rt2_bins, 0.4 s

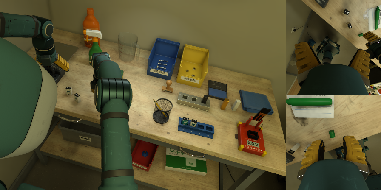R 655 106 85, 0 1 -100, -30 -95 -1, 47. L 569 288 236, 0 0 -100, 50 -87 0, 87. Camera -26 -190 851, 69 10 -71, 25 -96 11

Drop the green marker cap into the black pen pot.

0 128 133 105 127 129 128 121 128 128 128 128 128 128 0
